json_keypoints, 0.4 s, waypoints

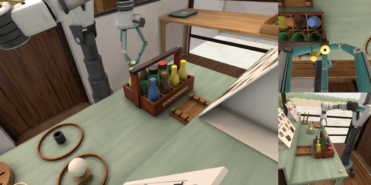R 462 -207 253, 0 -1 -100, -77 -64 0, 21, tips 0 -17 198, 16 10 200, -13 7 199. Base. Camera 820 -732 566, -44 67 -60, 87 48 -9
{"arm": {"points": [462.2, -205.9, 373.0, 477.9, -193.4, 253.0, 446.7, -219.6, 253.1], "thumb": [0.0, -16.8, 198.4], "index": [15.7, 9.9, 199.9], "middle": [-12.9, 7.5, 199.0]}, "base": [0.0, 0.0, 0.000]}

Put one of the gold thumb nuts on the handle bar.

{"arm": {"points": [461.9, -204.8, 362.8, 472.2, -197.0, 242.8, 452.4, -213.7, 242.8], "thumb": [0.0, -6.2, 195.1], "index": [-3.8, -1.2, 192.5], "middle": [4.1, 2.4, 193.0]}, "base": [0.0, -0.2, 0.000]}
